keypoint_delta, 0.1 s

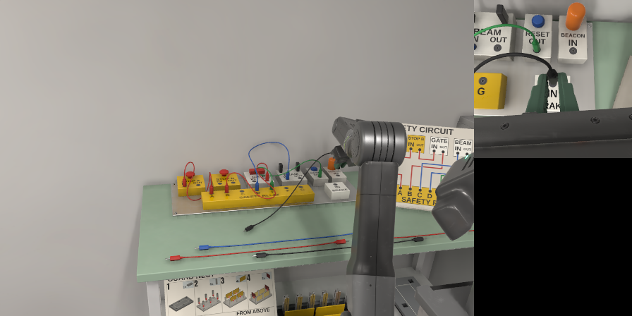R 381 605 1290, -11 78 62, 96 -8 27, 13. Base. Camera 1575, 1 41 91, 100 -2 0

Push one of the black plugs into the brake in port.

R503535498509487518485491508 B500500500
